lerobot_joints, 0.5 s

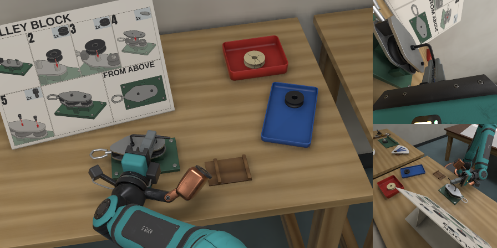R joints 32 3 124 -113 63 -137, 533 -510 935, 5 -100 0, 1 0 100, 4. Base. Camera 154 231 1877, 25 -63 -74, -95 -30 -6
{"j1.pos": 31.9, "j2.pos": 2.8, "j3.pos": 124.2, "j4.pos": -113.0, "j5.pos": 62.9, "j6.pos": -137.5, "grip.pos": 4, "forward.pos": 0.0, "left.pos": 0.0, "turn_left.pos": 0.0}

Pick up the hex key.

{"j1.pos": 27.1, "j2.pos": 8.6, "j3.pos": 117.0, "j4.pos": -95.7, "j5.pos": 82.5, "j6.pos": -144.0, "grip.pos": 0, "forward.pos": 0.0, "left.pos": -0.1, "turn_left.pos": 0.0}
